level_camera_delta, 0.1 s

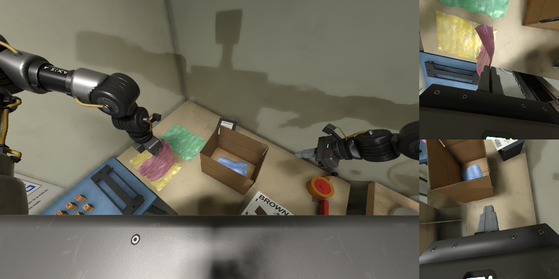R 365 506 267, -50 82 29, 50 0 86, 0. L -224 506 274, 0 100 0, 81 0 -59, 3. Base. Head 0 56. Camera 784, 0 83 56, 100 0 0

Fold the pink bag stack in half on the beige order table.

R501500500500500500501 L533526475500500500498 B500500500 E501500
